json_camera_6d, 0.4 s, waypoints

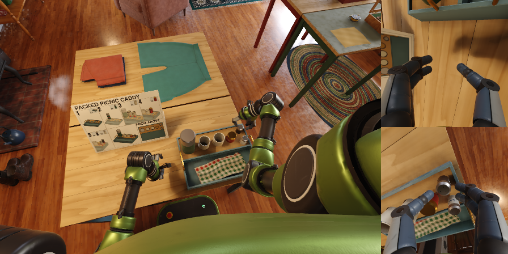R 283 -9 963, 0 46 89, 99 10 -5, 41, tips 0 -30 145, 12 28 146, -12 29 147. L -153 191 899, 11 -3 99, 25 97 0, 48, tips 0 33 146, 12 -31 147, -12 -32 147. Base. Camera 1744, 0 -46 -89
{"right": {"position": [0.283, -0.009, 0.963], "rotation": [0.113, -0.881, 0.460, 0.994, 0.101, -0.050], "gripper": 0.041, "thumb": [0.000, -0.030, 0.145], "index": [0.012, 0.028, 0.146], "middle": [-0.012, 0.029, 0.147]}, "left": {"position": [-0.153, 0.191, 0.899], "rotation": [0.962, -0.249, -0.112, 0.251, 0.968, 0.003], "gripper": 0.048, "thumb": [0.000, 0.033, 0.146], "index": [0.012, -0.031, 0.147], "middle": [-0.012, -0.032, 0.147]}, "base": [0.000, 0.000, 0.000]}

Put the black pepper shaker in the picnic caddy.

{"right": {"position": [0.297, 0.013, 0.877], "rotation": [0.111, -0.931, 0.347, 0.993, 0.093, -0.068], "gripper": 0.041, "thumb": [0.000, -0.029, 0.145], "index": [0.012, 0.028, 0.146], "middle": [-0.012, 0.029, 0.147]}, "left": {"position": [-0.153, 0.191, 0.899], "rotation": [0.962, -0.249, -0.113, 0.251, 0.968, 0.002], "gripper": 0.048, "thumb": [0.000, 0.033, 0.146], "index": [0.012, -0.032, 0.147], "middle": [-0.012, -0.032, 0.147]}, "base": [0.000, 0.000, 0.000]}
